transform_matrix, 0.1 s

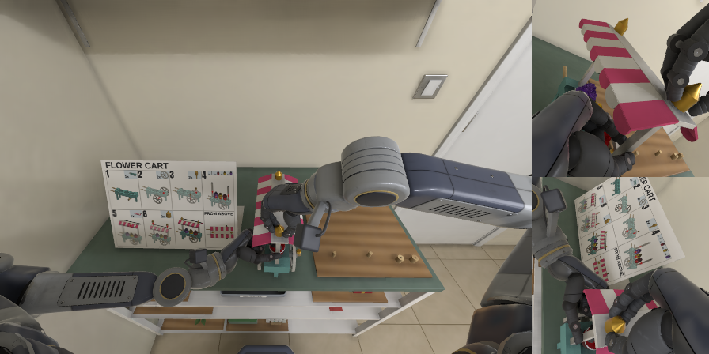R 345 -29 253, 0 0 -100, 60 80 0, 13, tips 14 31 124, 23 60 125, 6 58 125, -10 42 57, -22 41 51. L 346 -26 155, -8 -96 -26, -100 8 0, 0, tips 15 -34 124, 16 -55 126, 7 -45 63, -10 -43 56, -22 -42 51. Base. Head 0 41. Camera 117 0 606, 75 0 -66, 0 -100 0
right matrix: -0.798 0.603 0.001 0.345 0.603 0.798 -0.005 -0.029 -0.004 -0.003 -1.000 0.253; gripper: 0.013; thumb: 0.014 0.031 0.124; index: 0.023 0.060 0.125; middle: 0.006 0.058 0.125; ring: -0.010 0.042 0.057; little: -0.022 0.041 0.051
left matrix: -0.021 -0.997 -0.077 0.346 -0.259 0.080 -0.963 -0.026 0.966 -0.001 -0.260 0.155; gripper: 0.000; thumb: 0.015 -0.034 0.124; index: 0.016 -0.055 0.126; middle: 0.007 -0.045 0.063; ring: -0.010 -0.043 0.056; little: -0.022 -0.042 0.051
base: 0.000 0.000 0.000
head: 0.000 0.721

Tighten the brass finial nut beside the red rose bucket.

right matrix: -0.693 0.720 -0.001 0.345 0.720 0.693 -0.005 -0.029 -0.003 -0.004 -1.000 0.254; gripper: 0.000; thumb: 0.015 0.037 0.122; index: 0.023 0.057 0.124; middle: 0.006 0.053 0.123; ring: -0.011 0.043 0.056; little: -0.021 0.041 0.051
left matrix: -0.022 -0.997 -0.078 0.346 -0.258 0.081 -0.963 -0.026 0.966 -0.001 -0.259 0.155; thumb: 0.016 -0.052 0.118; index: 0.019 -0.038 0.119; middle: 0.007 -0.045 0.062; ring: -0.010 -0.044 0.055; little: -0.021 -0.042 0.051
